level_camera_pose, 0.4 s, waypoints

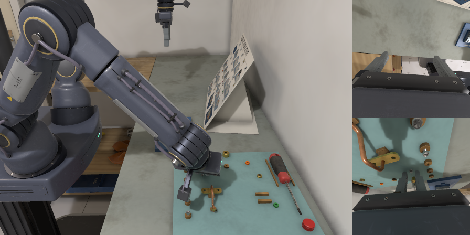R 53 471 570, 17 79 59, -96 0 29, 18. L -48 249 1177, 0 100 0, -2 0 -100, 110. Base. Camera 1350, -2 47 88, 100 4 0
R513618392517579559404500529018 L488562544500600500498500400110 B500500500

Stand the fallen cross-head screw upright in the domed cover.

R513619392517579559404499529012
